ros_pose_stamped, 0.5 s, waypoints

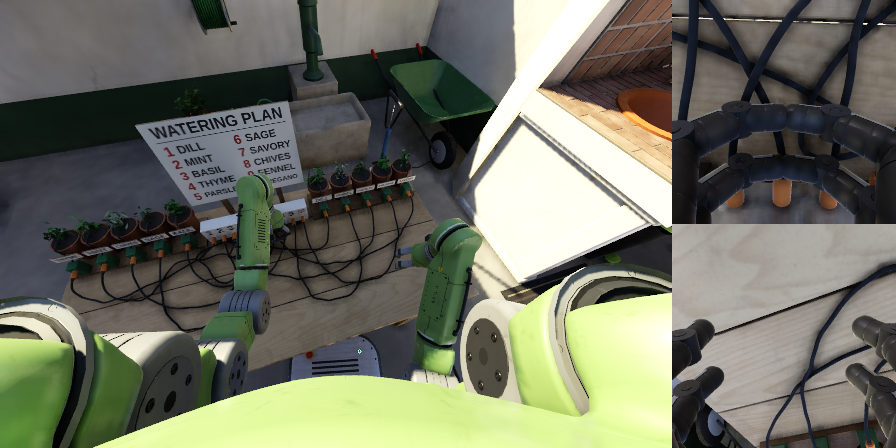R 353 -271 101, 21 -2 -98, 13 99 0, 90, tips 19 -53 147, 18 53 147, -18 53 147, -18 -53 147. L 498 188 48, -4 -1 -100, -23 97 0, 0, tips 19 6 130, 18 -4 130, -18 -5 130, -18 5 130. Base. Camera 99 -5 761, 53 -3 -85, -6 -100 0
right_pose: {position: {x: 0.3526, y: -0.2708, z: 0.1009}, orientation: {x: 0.063, y: 0.992, z: -0.006, w: 0.106}}
right_gripper: {position: 0.0899}
right_thumb: {thumb_x: 0.0187, thumb_y: -0.0531, thumb_z: 0.1468}
right_index: {index_x: 0.0184, index_y: 0.0528, index_z: 0.1467}
right_middle: {middle_x: -0.0184, middle_y: 0.0527, middle_z: 0.1467}
right_ring: {ring_x: -0.0184, ring_y: -0.0527, ring_z: 0.1465}
left_pose: {position: {x: 0.4984, y: 0.1878, z: 0.0479}, orientation: {x: 0.117, y: -0.993, z: 0.001, w: 0.018}}
left_gripper: {position: 0.0000}
left_thumb: {thumb_x: 0.0186, thumb_y: 0.0056, thumb_z: 0.1297}
left_index: {index_x: 0.0184, index_y: -0.0043, index_z: 0.1297}
left_middle: {middle_x: -0.0184, middle_y: -0.0049, middle_z: 0.1300}
left_ring: {ring_x: -0.0184, ring_y: 0.0051, ring_z: 0.1299}
base: {forward: 0.0000, left: 0.0000, turn_left: 0.000}

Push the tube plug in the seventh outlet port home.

right_pose: {position: {x: 0.3530, y: -0.2705, z: 0.1008}, orientation: {x: 0.061, y: 0.993, z: -0.006, w: 0.105}}
right_thumb: {thumb_x: 0.0187, thumb_y: -0.0533, thumb_z: 0.1468}
right_index: {index_x: 0.0184, index_y: 0.0526, index_z: 0.1471}
right_middle: {middle_x: -0.0184, middle_y: 0.0527, middle_z: 0.1472}
right_ring: {ring_x: -0.0184, ring_y: -0.0529, ring_z: 0.1471}
left_pose: {position: {x: 0.5015, y: 0.1892, z: 0.0485}, orientation: {x: 0.118, y: -0.993, z: -0.001, w: 0.010}}
left_thumb: {thumb_x: 0.0185, thumb_y: -0.0057, thumb_z: 0.1214}
left_index: {index_x: 0.0184, index_y: 0.0145, index_z: 0.1165}
left_middle: {middle_x: -0.0184, middle_y: 0.0143, middle_z: 0.1158}
left_ring: {ring_x: -0.0184, ring_y: -0.0141, ring_z: 0.1157}
base: {forward: 0.0002, left: 0.0000, turn_left: 0.001}
